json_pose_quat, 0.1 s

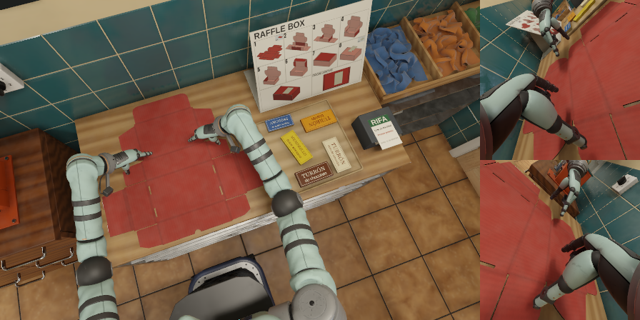R 638 -120 59, 5 13 -99, 37 92 14, 61, tips 13 -11 103, 13 89 104, 5 37 63. L 638 110 59, 5 -12 -99, -37 92 -13, 61, tips 13 11 103, 13 -89 104, 5 -36 62. Base. Camera 256 -112 1010, 28 -10 -95, -33 -94 1
{"right": {"position": [0.638, -0.120, 0.059], "rotation": [0.014, 0.191, 0.979, 0.067], "gripper": 0.061, "thumb": [0.013, -0.011, 0.103], "index": [0.013, 0.089, 0.104], "middle": [0.005, 0.037, 0.063]}, "left": {"position": [0.638, 0.110, 0.059], "rotation": [0.012, -0.191, 0.979, -0.066], "gripper": 0.061, "thumb": [0.013, 0.011, 0.103], "index": [0.013, -0.089, 0.104], "middle": [0.005, -0.036, 0.062]}, "base": [0.000, 0.000, 0.000]}

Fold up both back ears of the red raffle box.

{"right": {"position": [0.638, -0.121, 0.044], "rotation": [0.014, 0.191, 0.979, 0.066], "thumb": [0.013, -0.010, 0.103]}, "left": {"position": [0.639, 0.110, 0.043], "thumb": [0.013, 0.010, 0.103], "index": [0.014, -0.089, 0.104]}}
